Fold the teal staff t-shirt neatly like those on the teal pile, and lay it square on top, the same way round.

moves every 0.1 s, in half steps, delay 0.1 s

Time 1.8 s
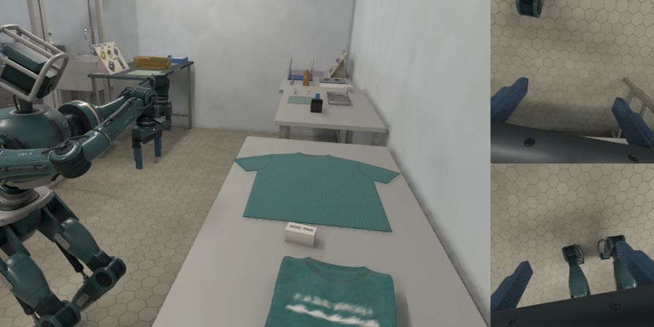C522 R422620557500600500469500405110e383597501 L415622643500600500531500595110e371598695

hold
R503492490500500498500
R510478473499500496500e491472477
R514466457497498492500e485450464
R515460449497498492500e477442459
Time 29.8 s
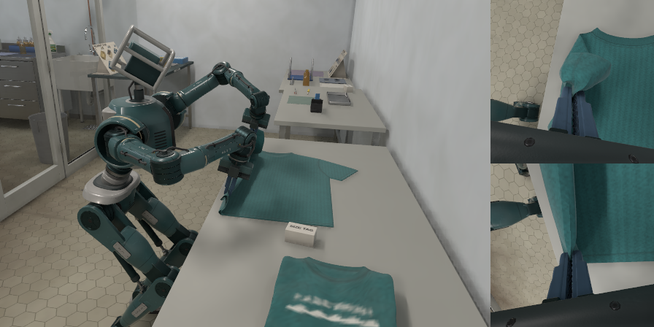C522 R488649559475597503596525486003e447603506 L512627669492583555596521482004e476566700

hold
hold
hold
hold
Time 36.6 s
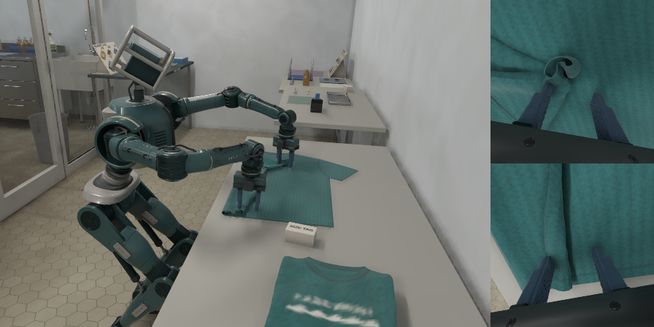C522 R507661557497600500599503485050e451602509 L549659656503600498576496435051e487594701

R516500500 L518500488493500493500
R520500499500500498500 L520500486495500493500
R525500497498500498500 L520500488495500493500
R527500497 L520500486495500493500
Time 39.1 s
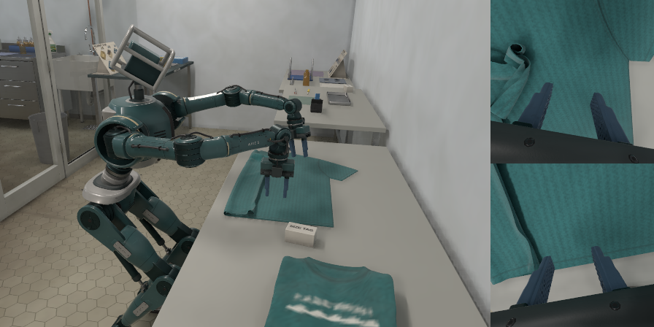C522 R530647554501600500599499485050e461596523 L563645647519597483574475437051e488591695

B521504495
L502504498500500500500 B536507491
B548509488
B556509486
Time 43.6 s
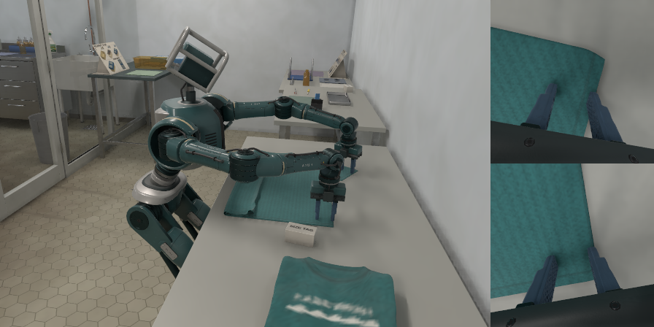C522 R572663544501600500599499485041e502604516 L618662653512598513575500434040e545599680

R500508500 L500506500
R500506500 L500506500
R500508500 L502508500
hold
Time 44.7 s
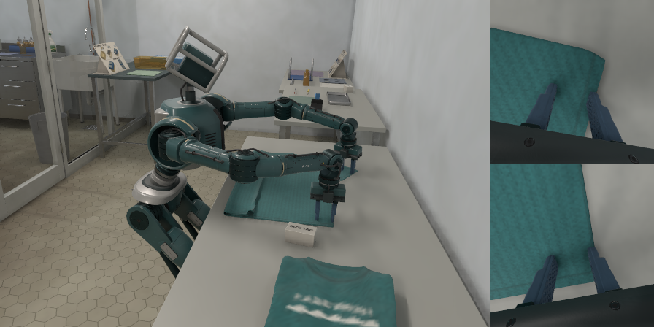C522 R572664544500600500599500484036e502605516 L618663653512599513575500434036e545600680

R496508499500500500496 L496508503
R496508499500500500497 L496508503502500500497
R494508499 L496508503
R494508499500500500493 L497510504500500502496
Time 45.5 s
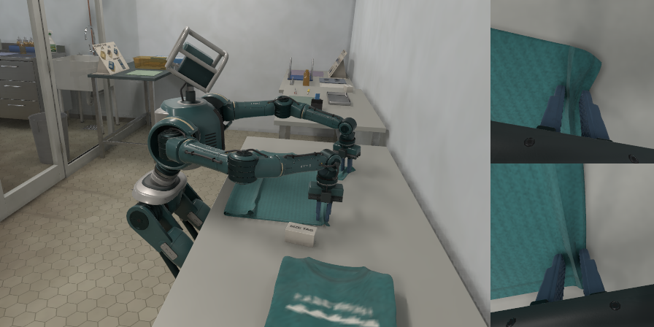C522 R570663544500600500599500485020e501605514 L616663654512599513575500434020e545599683

R494508499
R496508499500500500496 L497510504500500500496
R494508499 L496510503
R496508501500500502497 L496510503500500502497
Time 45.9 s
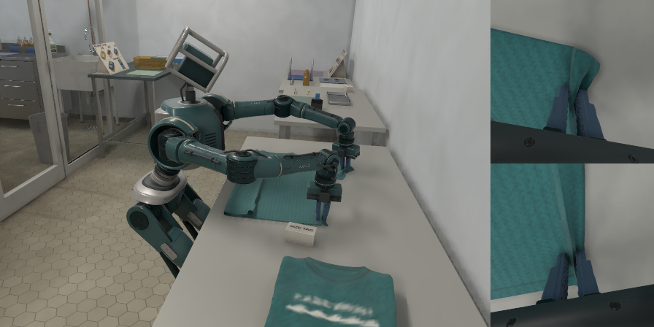C522 R569663544501600500599499485012e500605513 L616663655512598513575499434012e545598685

R494508501 L495508505
R496508501500500500497 L495510505502500502497
R494508501
L497510504
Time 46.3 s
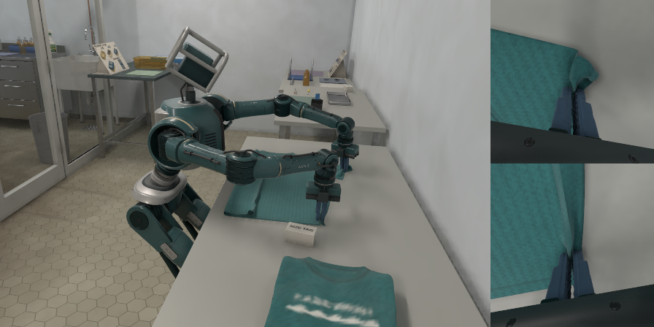C522 R568663544501600500599499485005e499605513 L615663655512598513575500434004e545598686

R498508500500500502500
L498508502
R498508500500500502490 L498508502500500500490
L500510502
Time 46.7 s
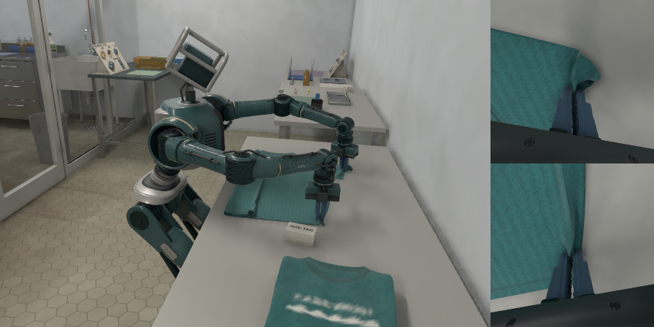C522 R568663544501600500599500485004e500605513 L615663656512598513575500434004e544598687

R498510500
L500508502502500502500
R498508500
hold
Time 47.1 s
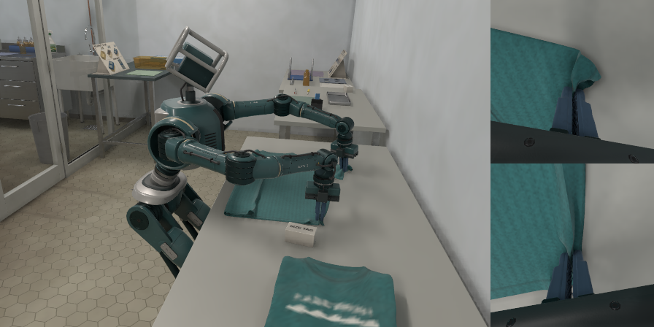C522 R568663544500600500599500485004e499605513 L615663656512598513575499434004e544598687

hold
R498504500 L500500502504500501500
R498500500 L498492502508500499500
R498496500 L498480502510500497500
R498492500 L496472501510500497500
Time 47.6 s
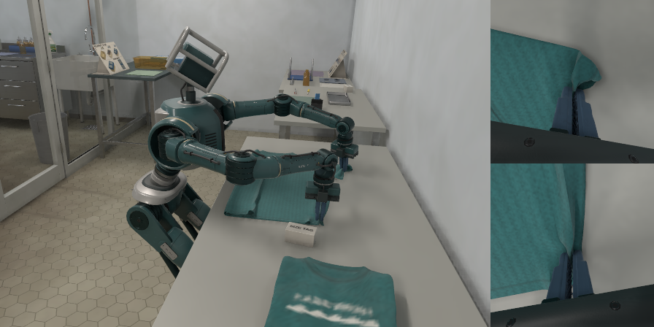C522 R567663544500600500599500485004e499605512 L614662656512598516575502434004e544596686

R498490500 L492468501510498497500
R498488500 L490466501511496495500
R498488500 L490462503513496496500
R498488500 L487460504513496496500
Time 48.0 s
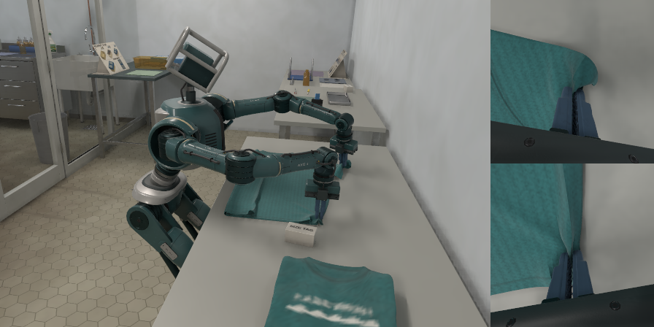C522 R567661544500600500599500485004e499604512 L613655656515596524577504436004e544592686

R496488501498498498500 L482456502513494494500
R494486501499500496500 L477454505513492492500e489462507
R494486501499500494500 L471452506511490493500
R492488501499500494500 L467452506511488493500
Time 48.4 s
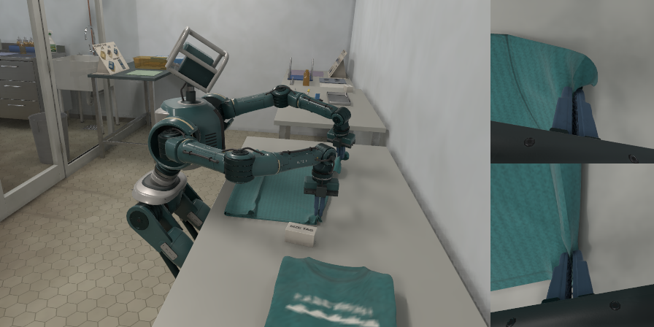C522 R566659545501600499599499485004e498603511 L609646657518593533579506439004e542587687

R492490501499500494500 L465456506511488491500
R492492501501500492500 L463460505511488491500
R494492501501500492500 L461464507509486491500
R492492499499500494500 L459468507509484491500
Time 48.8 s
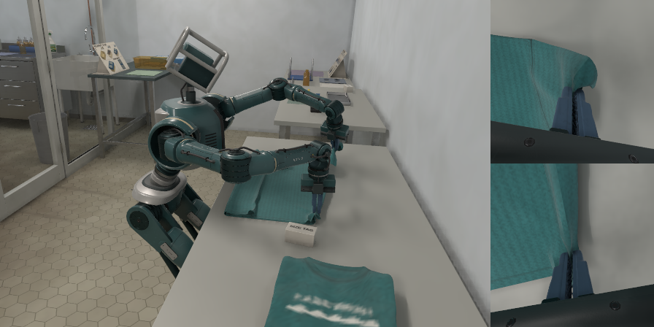C522 R564656545507600499599493485004e495602508 L601636658521588543585505448004e539578691

R492492501499500494500 L457472506507482493500e487472508
R492494501499500494500 L457474506505482493500
R494494501499500494500 L457478504505484493500
R494496501499500494500 L457480506503484492500
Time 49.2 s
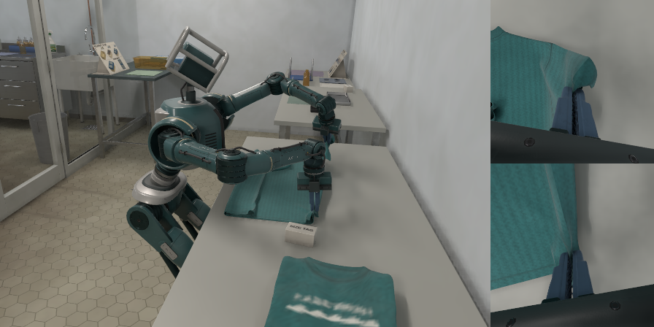C522 R563654545512599498598488485004e492601506 L592630660521584549591501459004e536573693

R494496501 L457482506503484494500
R494496501499500496500 L459486507501486494500
R496498501499500494500 L465490506501488494500
R496498501 L469492504501488496500
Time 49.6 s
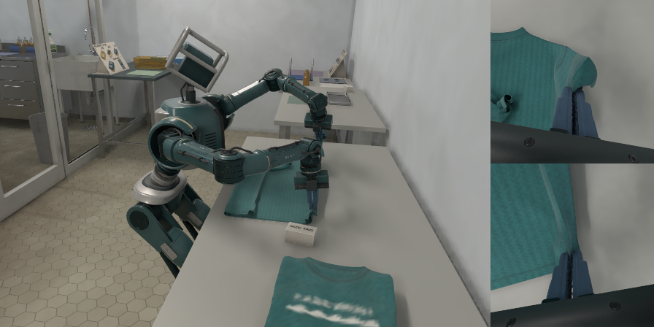C522 R561654545516599497598484485004e490601504 L583626661520582553595497469004e534571697

R496500499500500498500 L482494502
hold
R500500500
hold
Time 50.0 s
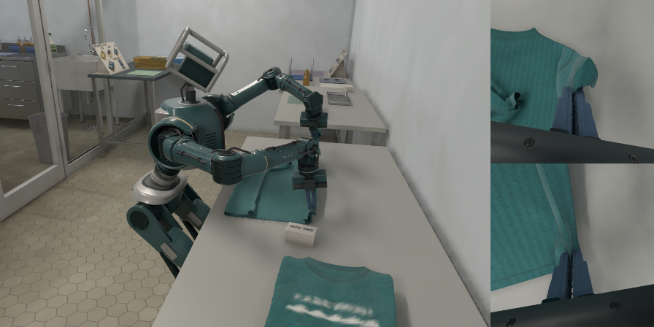C522 R561653545517598497597483485004e490601503 L579625662519582554596496473004e533570697

B499500500
B493499500
B480498500
B465497500
B457497500
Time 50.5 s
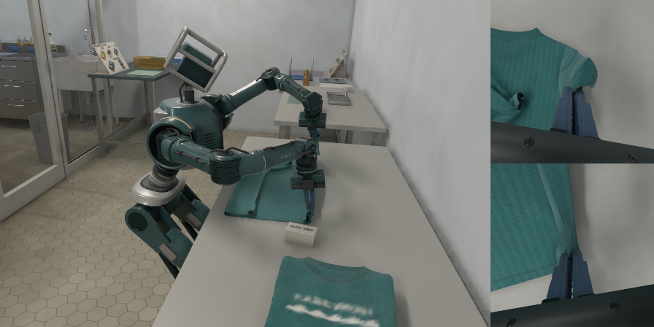C522 R556654546517599497597483485004e482601505 L575626662519582554596496473004e525570698

B459497500
B471497500
L502502500500498500500 B488498500
hold
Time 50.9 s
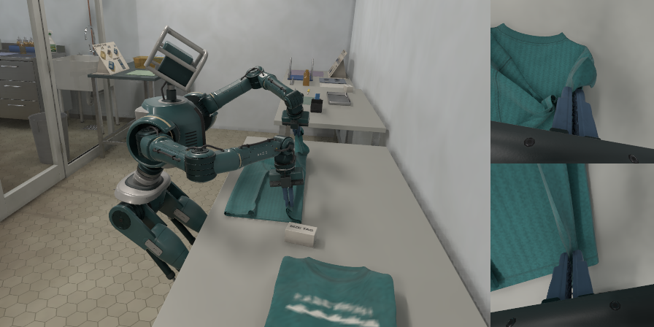C522 R540653549518598497597482486004e469601507 L558625665519582554596495472004e513570700

hold
hold
hold
hold
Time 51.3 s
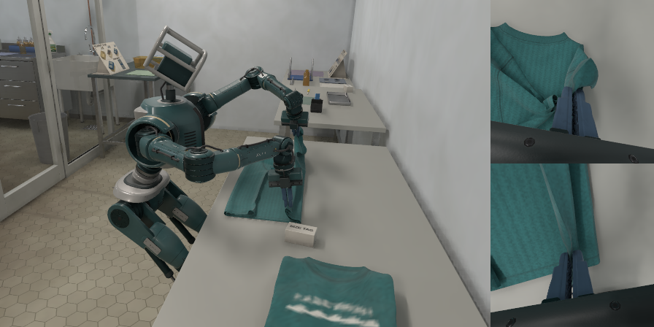C522 R541653548517598497597483485004e470601506 L560625665519582554596496473004e513570700

hold
hold
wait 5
R498500500500500498500 L492504501499496496500
R498500502501500496500 L483506504497490494500
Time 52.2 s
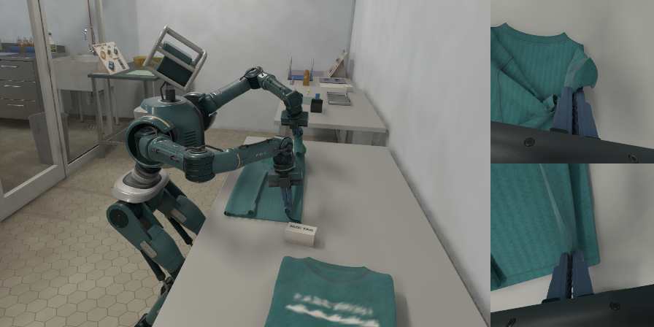C522 R541653548518598497597482485004e470601506 L559626665519582554596494474004e513570701

R496500501499500494500 L479508505495486493500
R496502499499500494500 L477510503495486493500
R498502500499500494500 L473512503495484491500
R496502501499500492500 L471514504495482491500
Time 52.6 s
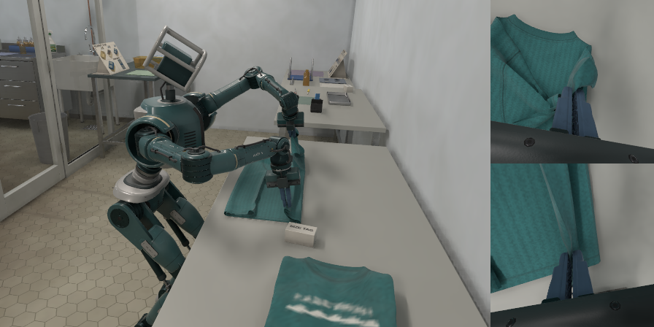C522 R540654548521598497597479486004e468601505 L555627665519583553598489483004e513570703

R496502501499500492500 L471516504493482491500
R496502501499500492500 L471520504491482491500
R496504501499500490500 L471520504489482491500
R494504499499500490500 L471522504489480491500
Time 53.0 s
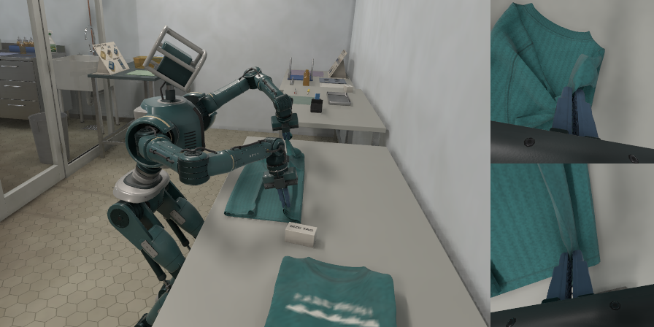C522 R539654549528596496595471486004e466602503 L548632667518585550598480499004e511572708

R494504499497500490500 L471526502487480490500
R494504501497500490500 L471530504485482490500e491506525
R494506501497500490500 L473532505483484490500
R494506501499500490500 L473534505483484490500
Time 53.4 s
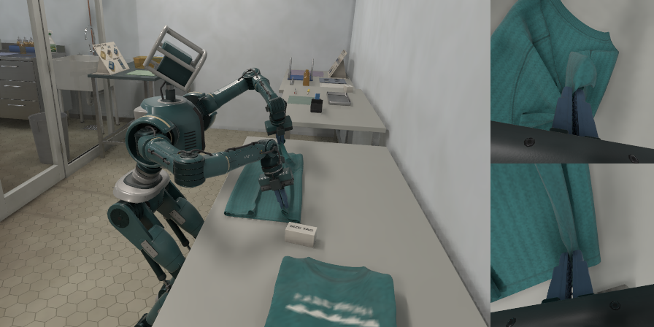C522 R538655549535593494592464486004e463602501 L542638667518588543595473514004e509574714

R494508501499500490500 L475536505483486490500
R494506501499500490500 L477534503483488490500
R496506501499500490500 L480532501483490492500
R496506499499500492500 L484532502483492494500
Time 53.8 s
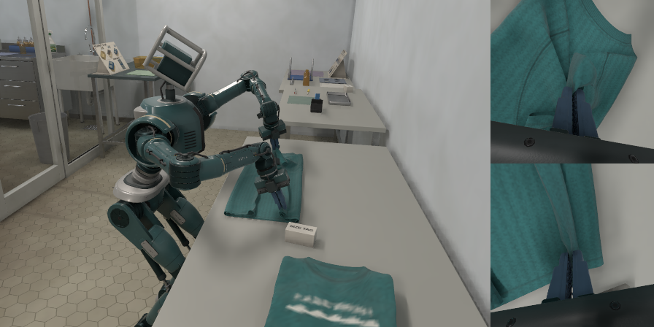C522 R537656549542591494590458486004e461604500 L537644668521591535592469525004e508577719

R496508499499500494500 L488528502485494494500
R498508500499500494500 L490524503487496492500
R498508500499500494500 L492522501487496492500
R498506500499500494500 L494520499489498494500
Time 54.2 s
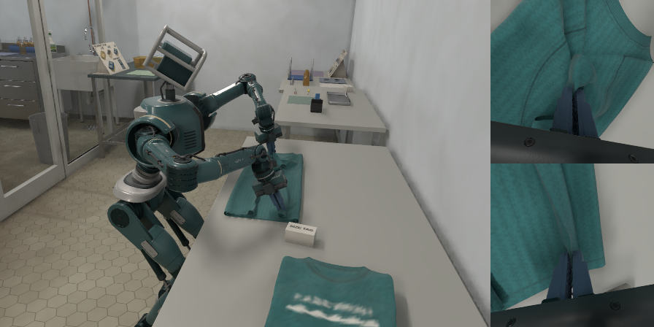C522 R536658549546588493587453487004e459605499 L534651669525594524589468533004e504583726

R498504500 L494520501490498497500
R498504500500500498500 L494518501490498497500
R498504502500500498500 L498514502492498497500
R498504500499500496500 L498510500494500497500
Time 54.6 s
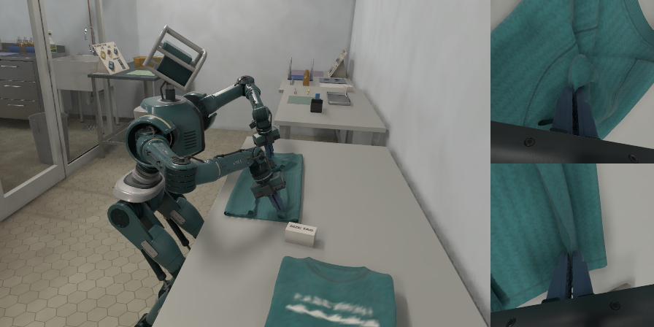C522 R536659549548587493586451487004e458606498 L533654669527594519587468536004e503585729

R500502500 L498506500
hold
hold
hold
R500500500502500502514 L500500500498498500515
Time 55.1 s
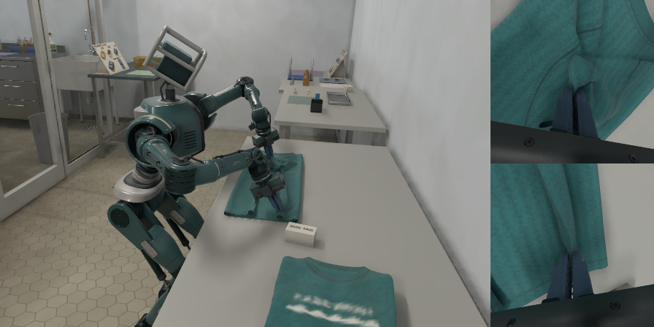C522 R535659549549587492586450487004e458606498 L533655669528595517587468537004e502586731

R498502500502500512507 L498500498495498505509
R496502499503500523510 L494502497492498511513
R496500499505500527500 L494502497490500513500
R496500501505500527509 L492502497490500513508
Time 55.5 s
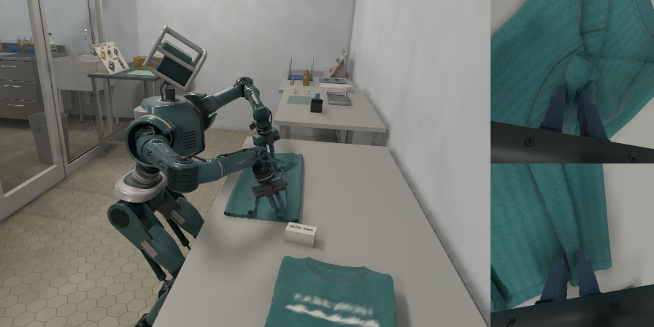C522 R535660549537593495592463486018e461605500 L532656668521597513589475539020e501588732

R496500501503500527500 L494500497490500513500
R496500501503500525504 L495500495492500513505
R496498501503500523500 L494500497492500513500
R494498501503500523503 L494498497492500513503
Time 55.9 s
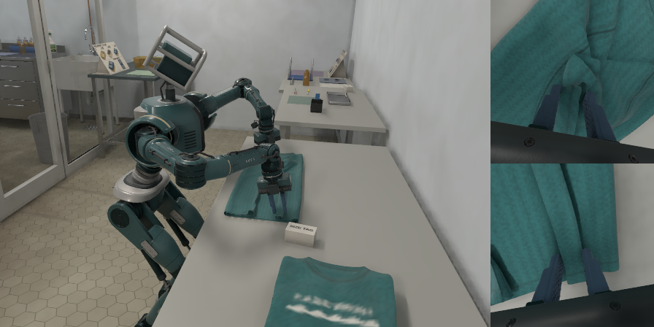C522 R534660549519598497597480485027e465604503 L531656668512599506591487540031e499589734

R496498499503500523500 L496498499492500511500
R498500500503500521500 L498500498492500511500
R498500500504500519500e518492514 L498500498494500511500e498496500
R498500500502500518500 L498498500494500511500
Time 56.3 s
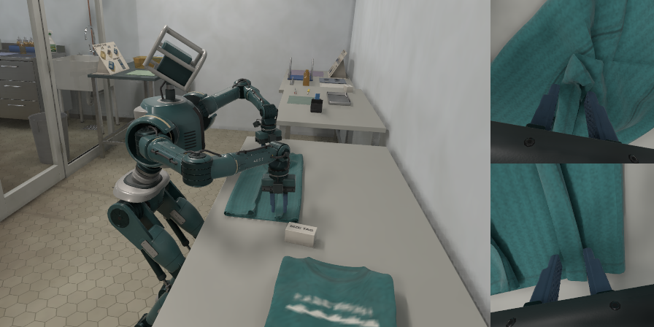C522 R533660550504600500599496485030e470603506 L530655667503600501591497541034e499589734

R496500499502500518500 L496500499494500511500
R492502499502500516500 L494504499494500513504
R488504500502500516500 L490508499494500511500
R486502500502500514500 L486508498494498511500
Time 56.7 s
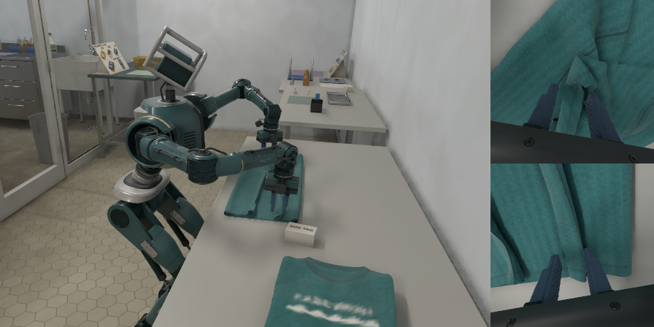C522 R532660549491600501598509485030e473603509 L529656667494600497591506541038e498590735

R484504500502500512500 L484510500495500509497
R484504500502500512500 L484508500497500510500
R484502500501500510500 L484506500497500508500
R484500500501500508500 L486502502497500506500
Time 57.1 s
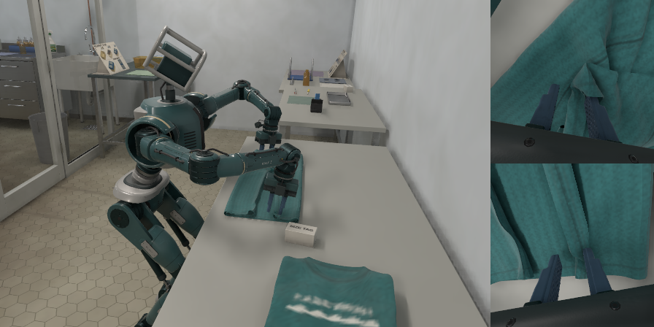C522 R529660549483598503597517485030e473604509 L526658667488599494590513541035e498591736

R484500500501500508500 L484500502497500506500
R486500502501500508500 L482500502497500506500
R486500502501500506500 L482502502497500506500
R484500502501500506500 L482502502497500506500
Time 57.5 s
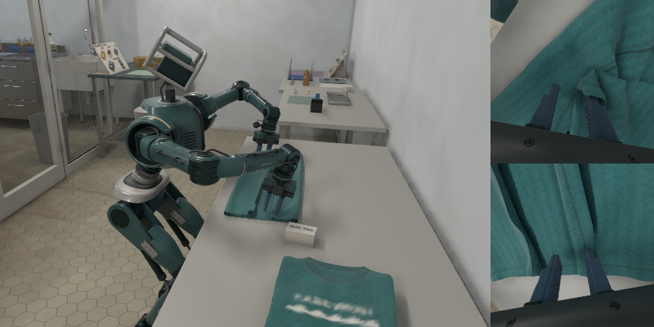C522 R525660550477597504596523486030e473604509 L522658667483598492590518540035e496593737

R484500502501500506500 L482500502499500506500
R484500502501500506500 L481500504499500504500
R484500502499500506500 L481500504497500504500
R484498502499500504500 L481500504497500504500
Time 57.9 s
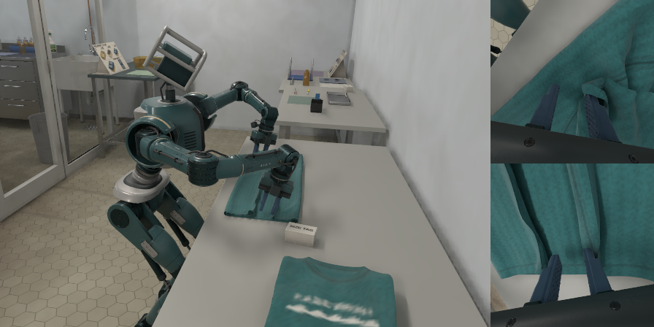C522 R522660550473596504595527486030e473604508 L518658668481598491589521540035e495594738

R484500502501500504500 L484500502497500504500
R486500500501500504500 L484500502499500504500
R488500500 L484500502499500504500
R488498502500500502500 L484502502
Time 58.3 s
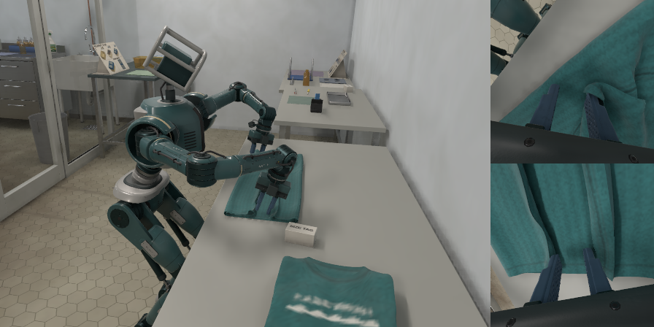C522 R518660550470595505594530486030e471605507 L514658668477597490588525540035e493595740

R490500503 L486500502
R492500501500500502500 L488500502500500502500
R492496501 L490496503
R492492501500500500500 L490494501
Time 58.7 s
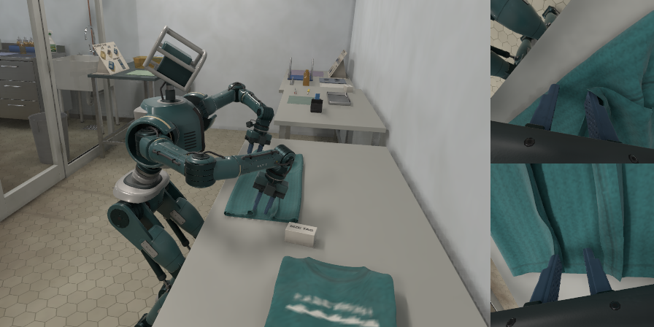C522 R516660551469595504594531486030e471605507 L511658669476597490588526540035e491596742

R494484499501500496500e491488493 L490488501
R496478499499500494500e489482492 L492482501
R500476502499500492500 L496478499e496492501
R502474502499500492500 L498476500500500498500
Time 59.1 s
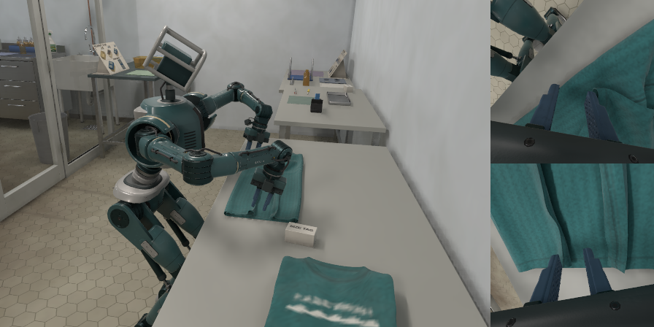C522 R515656551472596504595528486030e469603506 L510655669477597489588526540035e490595742

R504466499499500490500 L500470498501500496500
R504466499498500488500 L502468498503500496500
R508462499498500486500 L505464495503500494500
R510462499498500486500 L505464493503500494500
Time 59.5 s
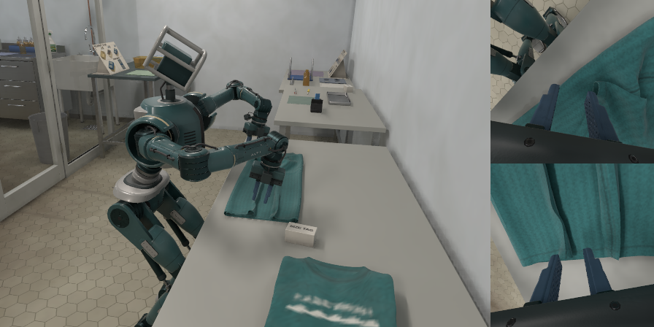C522 R516649551481598503597520486030e467599504 L510648669479597490589523540035e490593742

R506474499 L503476496
hold
hold
L500500500
hold
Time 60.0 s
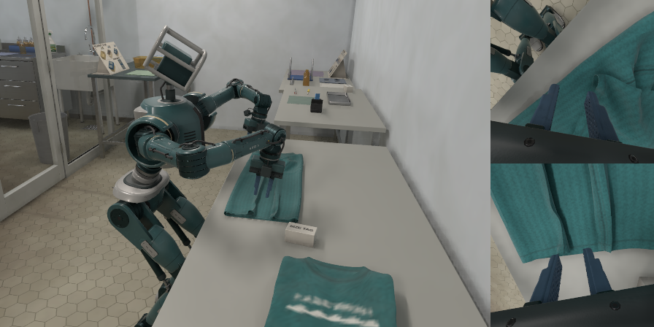C522 R517645551486599502598515485030e466597504 L510644668481598491589521540035e490591741

B501503502
B501508507
B502514512
B502519517
B503524521
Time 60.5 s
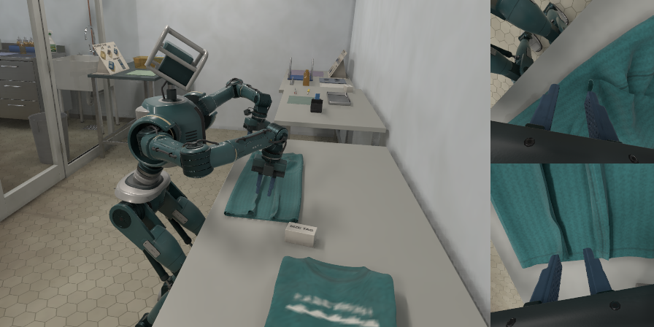C522 R520645557485599502598515488030e472597510 L511644674481598491588521543035e489591748

B503528524
B503532527
B503534530
B504536531
